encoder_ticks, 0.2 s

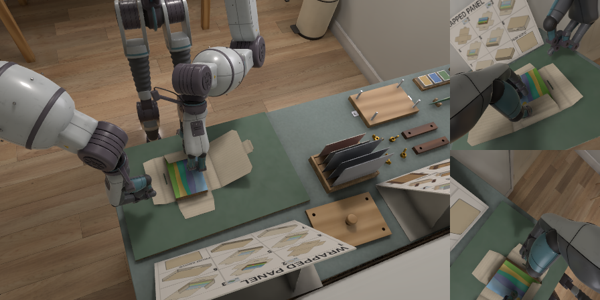R joints 111 46 -122 104 88 -57 140, 650 -159 79, -5 67 -74, 11 -74 -67, 0, tips 30 55 100, 27 53 151, 8 55 93. L joints 32 13 -38 120 2 -98 46, 558 -22 56, -8 -9 -99, -100 -5 8, 30, tips 22 -33 153, 30 -84 154, 6 -83 154. Torso joints 526. Base. Camera 1029 -134 940, -46 22 -86, 30 95 8
3310,2572,665,3230,3049,1402,3646,0,30,55,100,27,53,151,8,55,93,2412,2194,1615,3413,2066,937,2566,30,22,-33,153,30,-84,154,6,-83,154,526,0,0,2048

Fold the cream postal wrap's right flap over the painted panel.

3295,2545,693,3155,3106,1380,3410,0,30,55,99,26,59,153,8,55,93,2406,2195,1621,3401,2078,954,2566,40,22,-32,152,30,-84,154,6,-102,160,525,0,0,2048
